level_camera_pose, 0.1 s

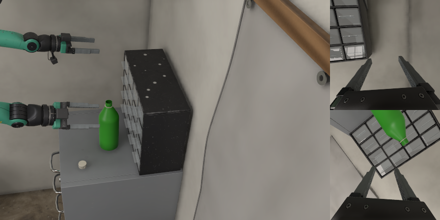R -158 817 950, 92 22 34, -12 -64 76, 56. L -221 781 1350, 92 17 35, -35 0 94, 80. Base. Camera 1916, 6 63 78, 100 -9 0
R461704487592522534488436576056 L445695587592517535465500594080 B500500500

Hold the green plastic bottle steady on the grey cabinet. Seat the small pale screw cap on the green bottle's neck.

R457710487589529534508415552056 L442701580595518527472500596080
